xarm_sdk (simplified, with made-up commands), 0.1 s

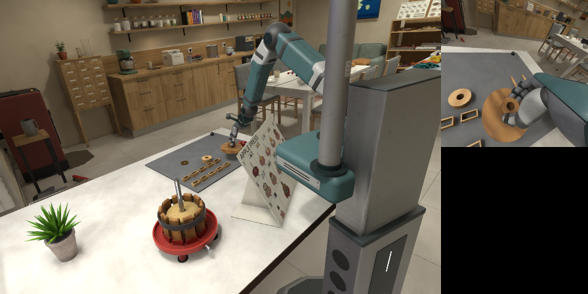R 648 90 97, 5 39 -92, 89 -43 -14, 32, tips 15 22 124, 24 68 125, 6 69 125. Base. Camera -476 643 656, 83 -36 -42, -43 -90 -9
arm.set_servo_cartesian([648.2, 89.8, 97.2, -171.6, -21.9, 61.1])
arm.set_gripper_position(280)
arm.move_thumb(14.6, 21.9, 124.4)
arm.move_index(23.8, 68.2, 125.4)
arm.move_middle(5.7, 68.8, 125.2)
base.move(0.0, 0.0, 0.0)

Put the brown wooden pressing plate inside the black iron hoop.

arm.set_servo_cartesian([612.4, 118.8, 119.6, -171.5, -21.7, 64.4])
arm.set_gripper_position(149)
arm.move_thumb(17.6, 41.8, 119.4)
arm.move_index(22.1, 57.5, 122.9)
arm.move_middle(5.7, 60.2, 122.4)
base.move(0.2, 0.0, 0.0)
